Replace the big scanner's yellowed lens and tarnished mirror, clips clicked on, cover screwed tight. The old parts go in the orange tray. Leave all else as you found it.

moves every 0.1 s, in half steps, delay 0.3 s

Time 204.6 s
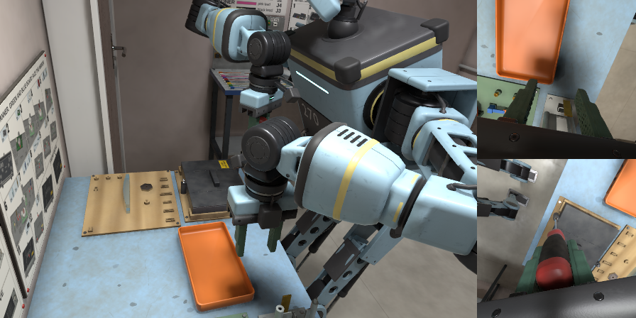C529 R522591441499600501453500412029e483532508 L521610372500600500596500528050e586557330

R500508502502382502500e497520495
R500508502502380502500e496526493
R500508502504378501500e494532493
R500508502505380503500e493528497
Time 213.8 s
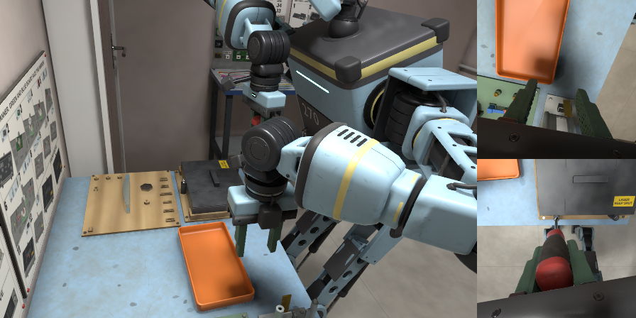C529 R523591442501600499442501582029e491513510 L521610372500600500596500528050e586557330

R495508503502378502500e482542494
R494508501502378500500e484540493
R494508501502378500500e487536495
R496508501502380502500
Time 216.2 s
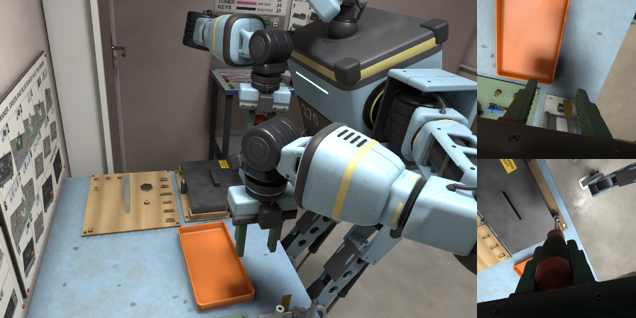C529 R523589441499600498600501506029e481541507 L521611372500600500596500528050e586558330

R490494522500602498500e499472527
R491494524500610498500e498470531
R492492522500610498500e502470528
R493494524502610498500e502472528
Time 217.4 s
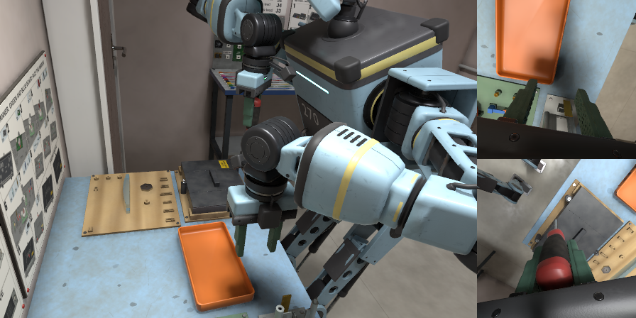C529 R518584455500600501451501413029e483524522 L521610372500600500596500528050e586557330

R492500522500610500500e516466527
R492502522500610500500e518464529
R492502522500610498500e520466528
R494504522498610498500e522468526
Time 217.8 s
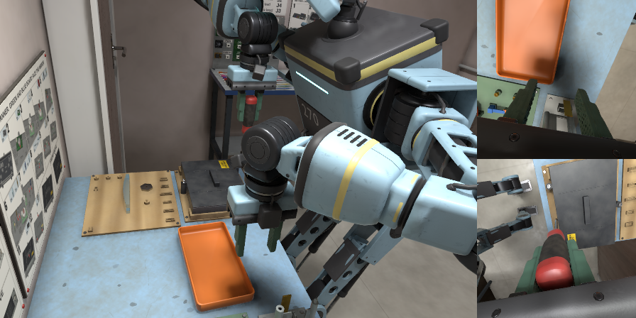C529 R516584459500600501403500475029e485517528 L521610372500600500596500528050e586557330

R494504522498610500500e523466524
R494506522500610500500e525466521
R494504520500610498500e528466519
R494506520500610498500e528466519
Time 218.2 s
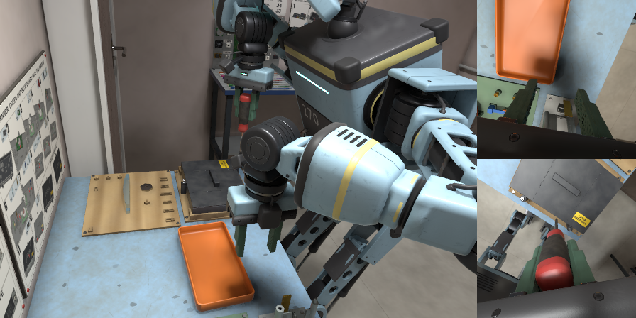C529 R514585464500600500416500554029e489510534 L521610372500600500596500528050e586557330

R492504520498610498500e526470519
R494506522498608498500e513486522
R494506520499604496500e505498522
R494506518499588496500e490516522
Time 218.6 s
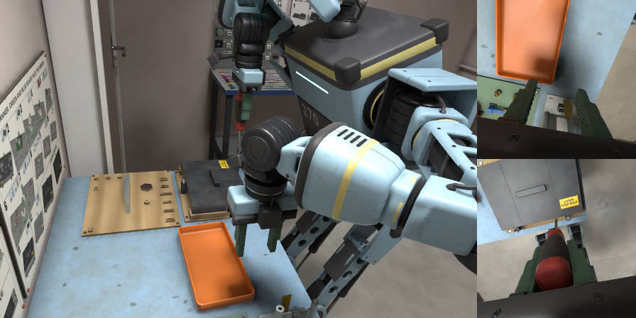C529 R513586469500600499482501598029e495503539 L521610372500600500596500528050e586557330

R495504513500570498500e478530521
R498502509500542500500e482524514
hold
hold
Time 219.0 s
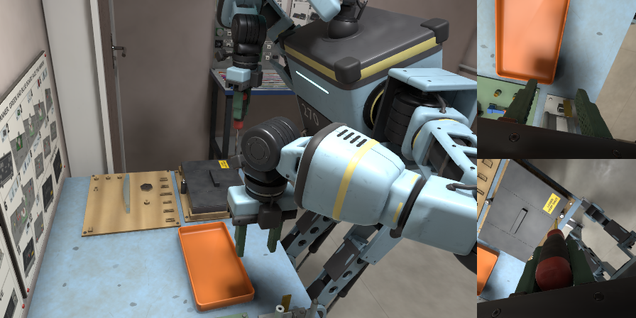C529 R512588473500600498550502586029e496502543 L521610372500600500596500528050e586557330

R500498498500500500500
R500500500
R508508507e490512502
R515518511502500500500e480524504
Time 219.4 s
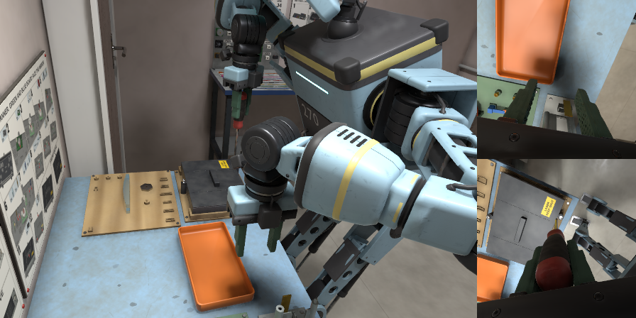C529 R512588473500600498561502580029e494505545 L521610372500600500596500528050e586557330

R512518510e484522499
R505514503e491510498
R500512500
R500512500
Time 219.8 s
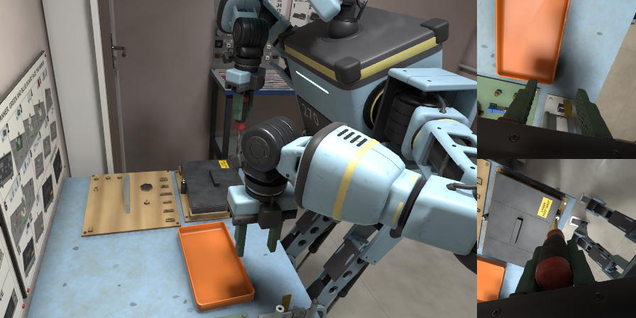C529 R514590475500600499561501579029e492507545 L521611372500600500596500528050e586557330

R500510500
hold
hold
R498508502500454500500
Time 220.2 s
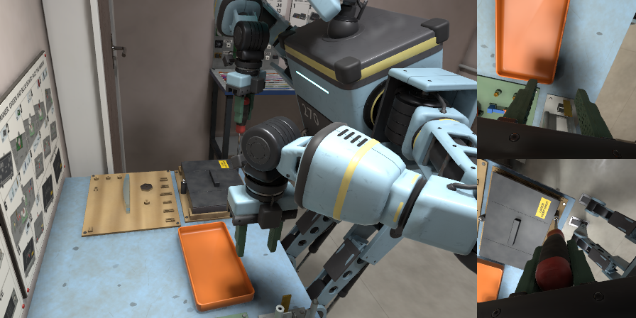C529 R514592475500600499561501579029e491509545 L521610372500600500596500528050e586557330

R499506504500406500500
R499506506500386500500e477538509
R499506504500386500500
R499506504500386500500
R499504504500386502500e482534502
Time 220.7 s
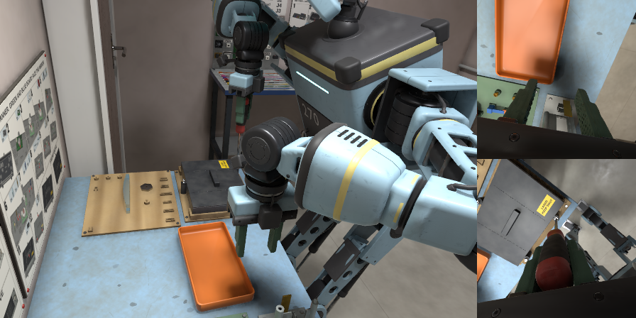C529 R514591475501600499531501595029e489512546 L521611372500600500596500528050e586557330

R499504504500386502500
R496504503502386500500e485530497
R496504503502386500500
R496504503502386502500e487526497
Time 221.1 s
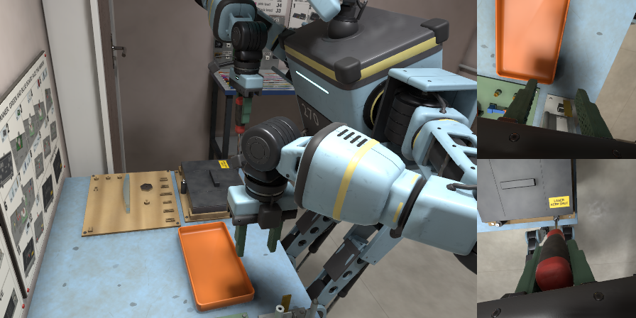C529 R514592476501600499450501587029e485520547 L521610372500600500596500528050e586557330

R496504503502386502500
R496504501502386502500
R496506501502384502500e490526490
R498506500502384502500
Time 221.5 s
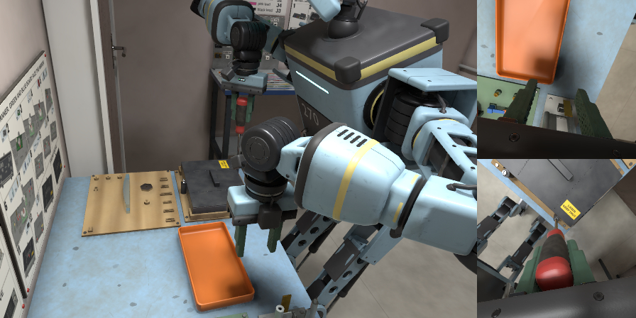C529 R513592476501600500402501520029e482526546 L521610372500600500596500528050e586557330

R498506500502386502500
R498506500502386502500e492522491
R498506500502384502500
R500506500502384502500
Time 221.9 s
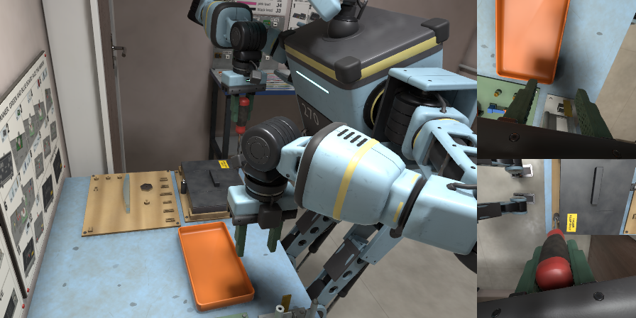C529 R513592475500600501420501441029e480532545 L521610372500600500596500528050e586557330

R500506500502386502500e492524493
R500506500502386502500
R502506502502386502500e495520495
R502506502502386502500
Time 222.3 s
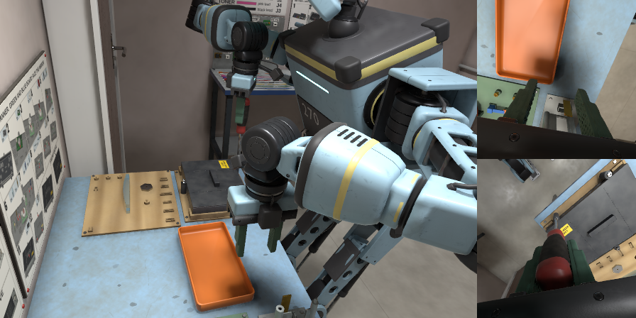C529 R512592475499600500491500400029e478537544 L521610372500600500596500528050e586557330

R502506502502386502500
R502504502504392501500e494520493
R500496502504432501500
R501488504502482502500
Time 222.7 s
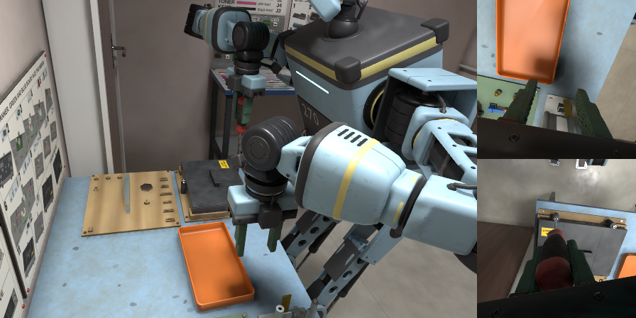C529 R513591474498600499568500427029e477541543 L521610372500600500596500528050e586557330

R499486504502546500500
R498492500502594500500
R498498500500616500500e506472501
R498500500500620500500
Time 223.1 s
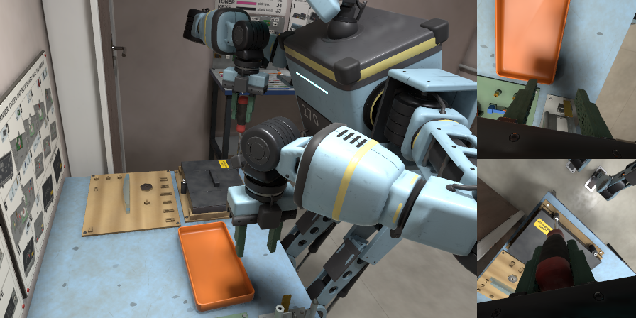C529 R513590474499600499595501468029e477543543 L521610372500600500596500528050e586557330

R498500502500620498500e508470507
R498500502500620498500
R498498502500622500500
R500500502500620500500e509470506
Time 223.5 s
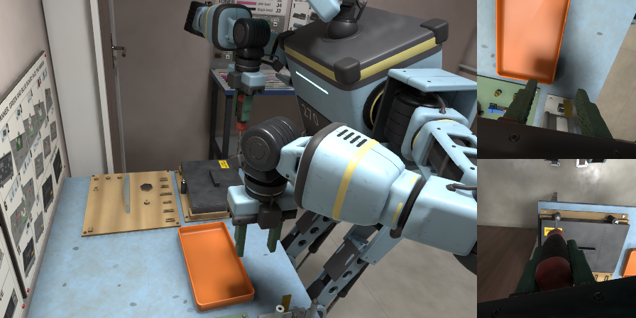C529 R513590475498600501545502411029e478538543 L521610372500600500596500528050e586557330

R500498502498622500500
R500498502498620498500
R503500504500620498500e510474510
R502500502500622498500
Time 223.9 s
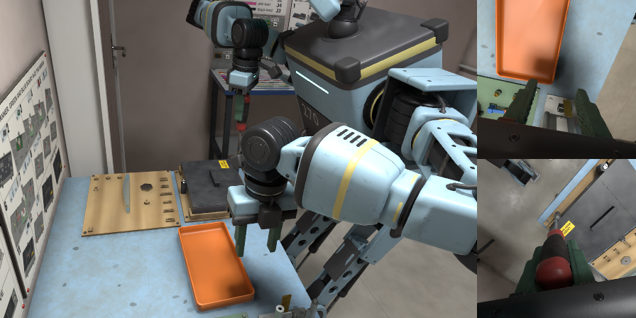C529 R512590475499600503458502409029e479532544 L521610372500600500596500528050e586557330

R502498502500620500500e514468507
R502498502500618500500
R504500499500620498500e516466507
R504500499500620498500
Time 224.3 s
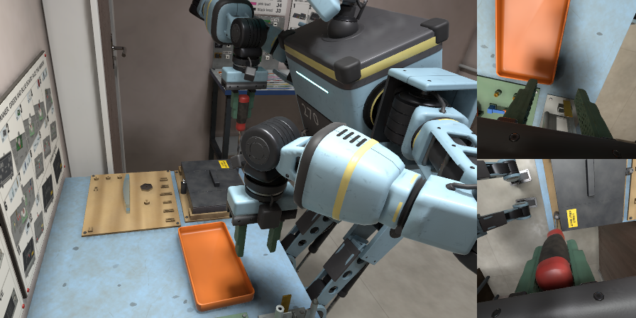C529 R513590476501600502403501476029e482526546 L521610372500600500596500528050e586557330

R502498498500620498500
R504500497500622498500e520464500
R504500497500620498500
R502500498500620500500
